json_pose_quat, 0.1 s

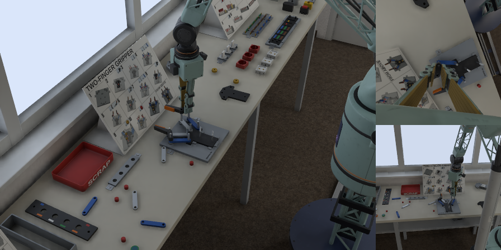R 706 184 894, 0 0 -100, -80 59 0, 18. Base. Camera -1 1554 2105, 35 -68 -65, -89 -46 0
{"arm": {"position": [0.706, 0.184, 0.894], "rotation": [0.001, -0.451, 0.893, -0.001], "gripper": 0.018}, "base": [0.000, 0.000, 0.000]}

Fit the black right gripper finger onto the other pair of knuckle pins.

{"arm": {"position": [0.706, 0.184, 0.889], "gripper": 0.000}}
